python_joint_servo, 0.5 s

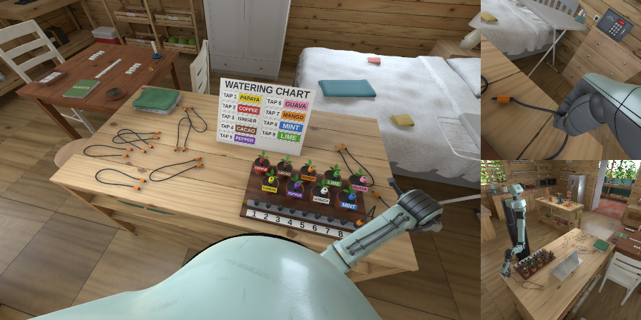R joints 48 23 101 -11 -88 26, 486 -479 860, 11 3 -99, 25 -97 0, 0, tips 19 48 149, 23 61 150, 8 54 76, -13 52 68. Torso joints 575. Base. Camera 103 18 1548, 59 15 -79, 25 -97 0
arm.servo_j([0.841, 0.396, 1.759, -0.199, -1.529, 0.454])
arm.gripper.move(0.000)
arm.move_thumb(0.019, 0.048, 0.149)
arm.move_index(0.023, 0.061, 0.150)
arm.move_middle(0.008, 0.054, 0.076)
arm.move_ring(-0.013, 0.052, 0.068)
torso.move(0.575)
base.move(0.000, 0.000, 0.000)

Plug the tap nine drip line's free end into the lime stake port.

arm.servo_j([0.841, 0.380, 1.761, -0.198, -1.516, 0.456])
arm.move_thumb(0.020, 0.059, 0.145)
arm.move_index(0.024, 0.051, 0.146)
arm.move_middle(0.008, 0.055, 0.076)
